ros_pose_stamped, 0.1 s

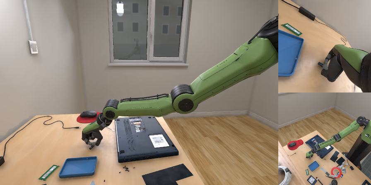R 684 -373 754, -1 -5 -100, 91 -40 1, 0, tips 18 39 104, 19 54 107, 7 44 65, -10 42 58. Camera 543 244 1181, -11 -96 -27, -99 12 1
pose: {position: {x: 0.6843, y: -0.3728, z: 0.7538}, orientation: {x: 0.838, y: 0.545, z: -0.016, w: 0.019}}
gripper: {position: 0.0000}
thumb: {thumb_x: 0.0176, thumb_y: 0.0390, thumb_z: 0.1042}
index: {index_x: 0.0190, index_y: 0.0538, index_z: 0.1071}
middle: {middle_x: 0.0065, middle_y: 0.0442, middle_z: 0.0653}
ring: {ring_x: -0.0101, ring_y: 0.0419, ring_z: 0.0583}

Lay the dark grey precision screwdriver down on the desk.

pose: {position: {x: 0.6862, y: -0.3725, z: 0.7479}, orientation: {x: 0.848, y: 0.530, z: -0.003, w: 0.013}}
thumb: {thumb_x: 0.0172, thumb_y: 0.0398, thumb_z: 0.1068}
index: {index_x: 0.0189, index_y: 0.0512, index_z: 0.1082}
middle: {middle_x: 0.0065, middle_y: 0.0440, middle_z: 0.0747}
ring: {ring_x: -0.0101, ring_y: 0.0402, ring_z: 0.0662}
